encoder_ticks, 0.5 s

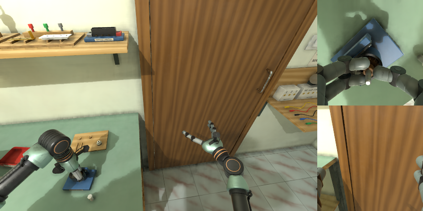R joints 6 -2 92 67 -32 19, 652 -105 154, 86 50 -7, 50 -86 4, 126, tips 0 -75 146, 12 74 147, -12 74 147. L joints -8 52 116 50 -97 74, 383 409 68, 2 3 -100, -59 -81 -4, 5, tips 0 12 129, 12 -9 130, -12 -10 130. Torso joints 726. Base. Camera 138 15 699, 77 12 -63, 16 -99 0
2112,2020,3096,2812,1681,2263,126,0,-75,146,12,74,147,-12,74,147,1955,2642,3372,2617,940,2892,5,0,12,129,12,-9,130,-12,-10,130,726,0,0,2048

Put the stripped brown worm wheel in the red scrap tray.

2112,2020,3096,2812,1681,2263,126,0,-75,146,12,74,147,-12,74,147,1970,2727,3410,2705,937,2947,1,0,11,128,12,-7,129,-12,-9,129,726,0,0,2048
